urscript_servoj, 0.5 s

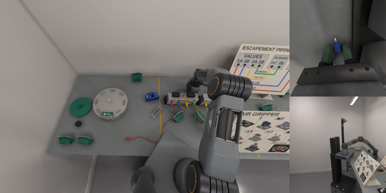R joints -20 59 78 0 44 76, 571 185 12, 0 0 -100, -83 -56 0, 28. Torso joints 573. Base. Head 35 60. Camera -6 205 734, 41 29 -87, 57 -82 0
servoj([-0.3474, 1.0260, 1.3543, 0.0017, 0.7643, 1.3280])
rq_move(179)
set_torso([0.573])
set_base([0.000, 0.000, 0.0000])
set_head([0.6123, 1.0480])

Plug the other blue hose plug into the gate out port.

servoj([-0.3511, 1.0211, 1.3598, 0.0016, 0.7635, 1.3317])
rq_move(255)
set_base([0.000, 0.000, 0.0001])
